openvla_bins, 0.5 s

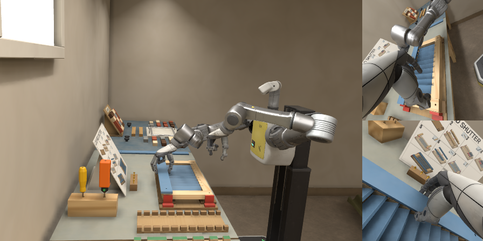R -96 263 1610, -6 99 16, -99 -4 -13, 47, tips 13 18 134, 26 81 136, 7 81 135, -11 47 60. L 164 163 1436, -6 98 19, 60 18 -78, 40, tips 13 -12 129, 16 -90 130, 7 -47 80, -11 -44 71. Base. Camera 1475, 6 -98 -18

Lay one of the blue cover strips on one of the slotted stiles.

128 131 130 127 128 129 79 128 128 128 128 128 128 128 128 128 128 128 128 128 128 128 128 128 128 101 128 128 128 128 128 128 128 128 128 128 128 128 128 128 128
